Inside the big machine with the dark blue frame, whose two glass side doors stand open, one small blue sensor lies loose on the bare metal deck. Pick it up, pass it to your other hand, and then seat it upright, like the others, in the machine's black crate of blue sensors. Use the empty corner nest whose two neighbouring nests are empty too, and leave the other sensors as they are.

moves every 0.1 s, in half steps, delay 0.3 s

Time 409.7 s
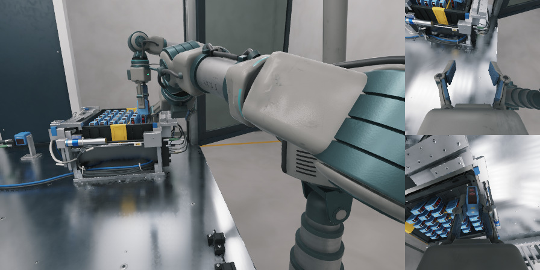C517 R445534467500600499483499401021e519494496 L481531397478557579596500527070e538514289

R495502509500536500500e490508494
R497500508500536500500e490506494
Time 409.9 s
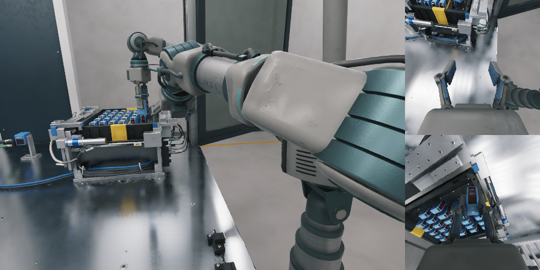C517 R444534468500600499470499405021e518495496 L481531397478557579596500527070e538514289

R499502507502536499500
R499500507501534502500
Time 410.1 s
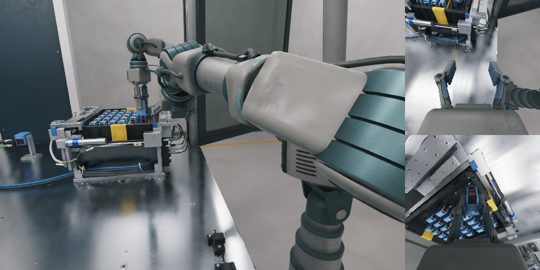C517 R443534469500600499457499410021e518495496 L481531397478557579596500527070e538514289

R499502507501534502500
R498502505500536500500e489510496
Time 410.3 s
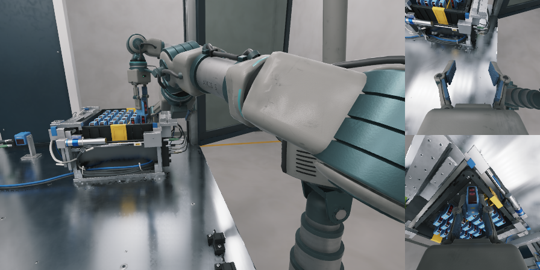C517 R442535470500600499445499417021e518496496 L481531397478557579596500527070e538514289

R499502503500536500500
R499504503500536500500
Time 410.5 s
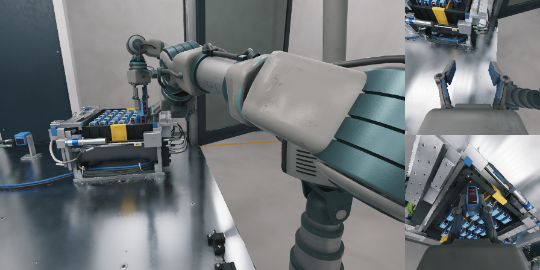C517 R442536471499600500435499424021e518495496 L481531397478557579596500527070e538514289

R500502504500536500500
R501502502500536500500e491508495
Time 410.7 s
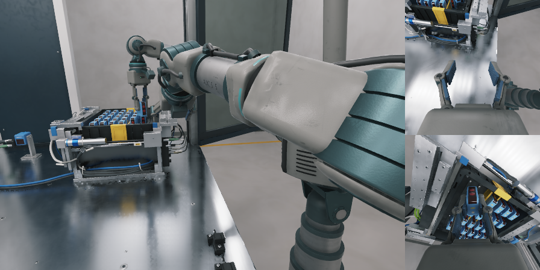C517 R441536472500600500425499434021e517496496 L481531397478557579596500527070e538514289

R501504502500536500500
R501504502500532500500e488512499
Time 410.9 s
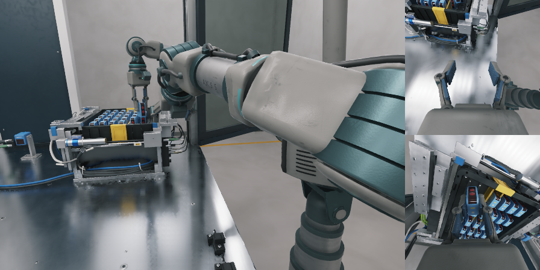C517 R441537472500600500417500445021e517496496 L481531397478557579596500527070e538514289

R502502499500530500500e487516502
R502502499500526500500
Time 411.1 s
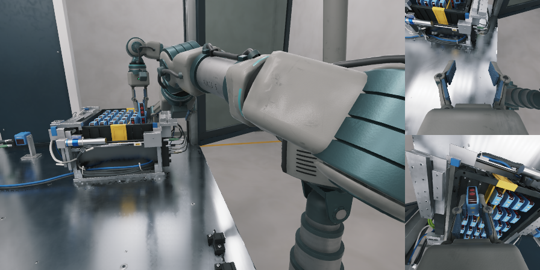C517 R440538473500600500410500457021e517496496 L481531397478557579596500527070e538514289

R503502501500520500500
R504498498500516500500
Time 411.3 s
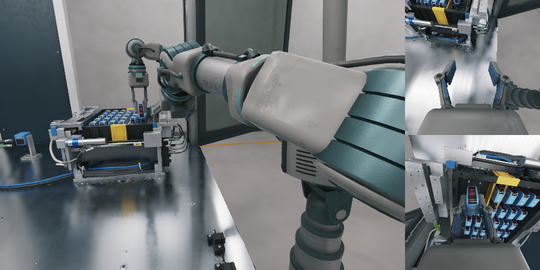C517 R440538473500600500405500468021e517497497 L481531397478557579596500527070e538514289

R504498498500512500500
hold
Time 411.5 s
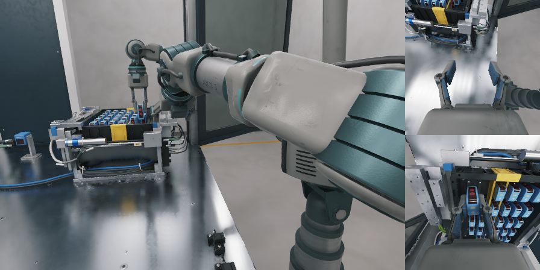C517 R440539473500600500403500477021e516498497 L481531397478557579596500527070e538514289

hold
hold
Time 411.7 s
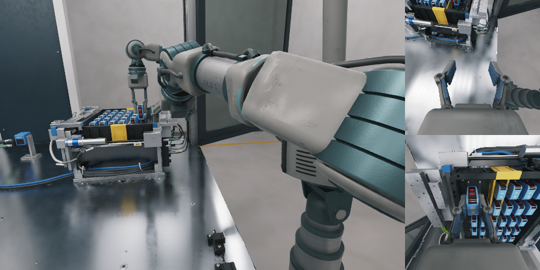C517 R440539473500600500402500483021e516498497 L481531397478557579596500527070e538514289

R502500499
R500504500
R498512501501500502500
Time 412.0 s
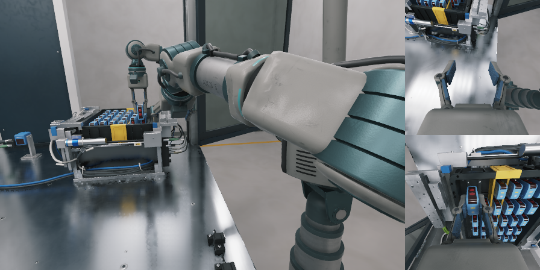C517 R440540473500600500401500484021e516497497 L481531397478557579596500527070e538514289

R499518503e489520510
R501520502e491524513
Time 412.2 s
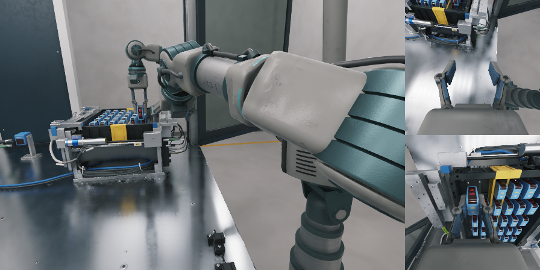C517 R440540473500600500401500484021e516498497 L481531397478557579596500527070e538514289

R502522504498502501500e490522511
R501526502499502503500
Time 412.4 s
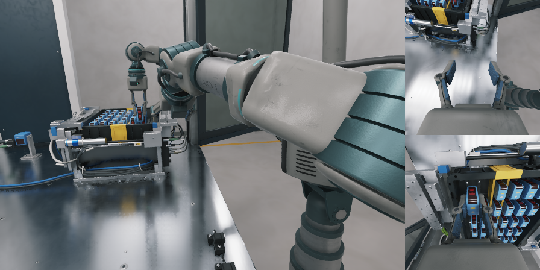C517 R439542474499600500401499484021e516498497 L481531397478557579596500527070e538514289

R502528499
R502522499
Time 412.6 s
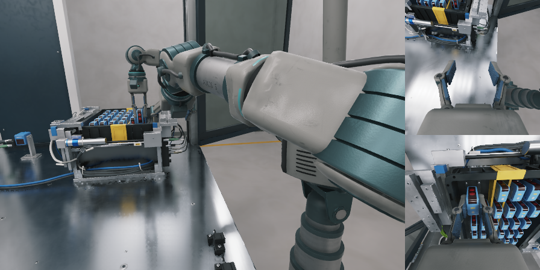C517 R439545474499600500401499484021e516500499 L481531397478557579596500527070e538514289

R504516498
R504508498
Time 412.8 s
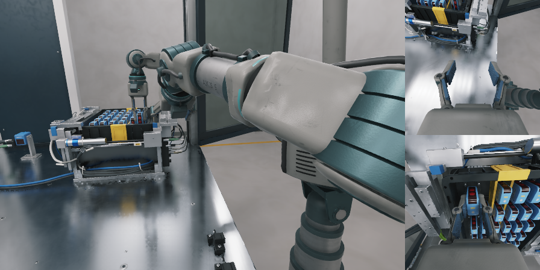C517 R439548475498600499401498485021e515502501 L481531397478557579596500527070e538514289

hold
hold
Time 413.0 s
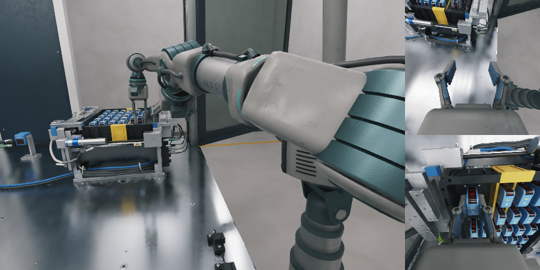C517 R439551475498600499401498485021e515503502 L481531397478557579596500527070e538514289

hold
R504500498
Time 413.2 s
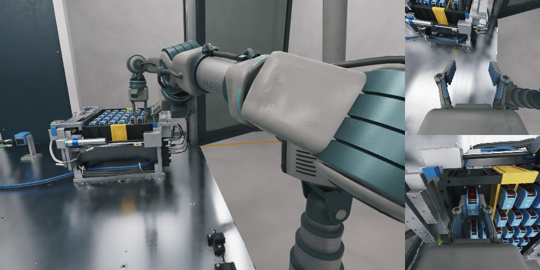C517 R439552475498600499401498485021e515503503 L481531397478557579596500527070e538514289

R504504498
R502508499
R502508499
